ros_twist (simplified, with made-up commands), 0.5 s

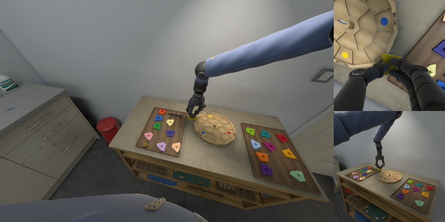R 746 42 94, 0 0 -100, -63 78 0, 0, tips 0 -11 175, 15 10 177, -15 9 177. Base. Camera 134 26 703, 66 25 -70, 35 -94 0

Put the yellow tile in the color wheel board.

twist: {linear: {x: 0.060, y: -0.079, z: 0.001}, angular: {x: -0.01, y: 0.00, z: 0.68}}
gripper: {position: 0.000}
thumb: {thumb_x: 0.000, thumb_y: 0.000, thumb_z: 0.000}
index: {index_x: 0.000, index_y: 0.000, index_z: 0.000}
middle: {middle_x: 0.000, middle_y: 0.000, middle_z: 0.000}
cmd_vel: {linear: {x: 0.000, y: 0.000}, angular: {z: 0.000}}
